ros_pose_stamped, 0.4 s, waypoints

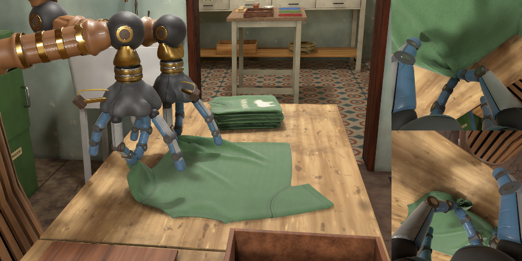R 419 -180 71, 0 0 -100, 41 91 0, 0, tips 0 -12 174, 116 0 177, 0 7 171, -116 0 177. L 495 19 41, 0 0 -100, -19 -98 0, 1, tips 0 12 174, 115 0 177, 0 -8 173, -116 0 177. Camera 610 -1205 500, -5 94 -34, 100 4 -3
right_pose: {position: {x: 0.4193, y: -0.1801, z: 0.0708}, orientation: {x: -0.208, y: -0.978, z: 0.002, w: 0.001}}
right_gripper: {position: 0.0000}
right_thumb: {thumb_x: 0.0000, thumb_y: -0.0116, thumb_z: 0.1738}
right_index: {index_x: 0.1156, index_y: -0.0003, index_z: 0.1767}
right_middle: {middle_x: -0.0001, middle_y: 0.0070, middle_z: 0.1715}
right_ring: {ring_x: -0.1157, ring_y: 0.0000, ring_z: 0.1769}
left_pose: {position: {x: 0.4946, y: 0.0194, z: 0.0406}, orientation: {x: 0.995, y: -0.095, z: 0.001, w: 0.001}}
left_gripper: {position: 0.0008}
left_thumb: {thumb_x: 0.0000, thumb_y: 0.0124, thumb_z: 0.1743}
left_index: {index_x: 0.1152, index_y: 0.0000, index_z: 0.1772}
left_middle: {middle_x: -0.0003, middle_y: -0.0080, middle_z: 0.1727}
left_ring: {ring_x: -0.1155, ring_y: -0.0001, ring_z: 0.1769}

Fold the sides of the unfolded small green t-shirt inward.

right_pose: {position: {x: 0.4095, y: -0.1783, z: 0.0579}, orientation: {x: -0.221, y: -0.975, z: 0.000, w: -0.001}}
right_thumb: {thumb_x: 0.0000, thumb_y: 0.0035, thumb_z: 0.1637}
right_index: {index_x: 0.1152, index_y: -0.0003, index_z: 0.1769}
right_middle: {middle_x: -0.0003, middle_y: -0.0134, middle_z: 0.1566}
right_ring: {ring_x: -0.1164, ring_y: 0.0000, ring_z: 0.1761}
left_pose: {position: {x: 0.4885, y: 0.0207, z: 0.0344}, orientation: {x: 0.995, y: -0.095, z: 0.000, w: 0.001}}
left_gripper: {position: 0.0000}
left_thumb: {thumb_x: 0.0000, thumb_y: -0.0035, thumb_z: 0.1635}
left_index: {index_x: 0.1153, index_y: 0.0000, index_z: 0.1771}
left_middle: {middle_x: -0.0002, middle_y: 0.0146, middle_z: 0.1559}
left_ring: {ring_x: -0.1158, ring_y: -0.0002, ring_z: 0.1774}
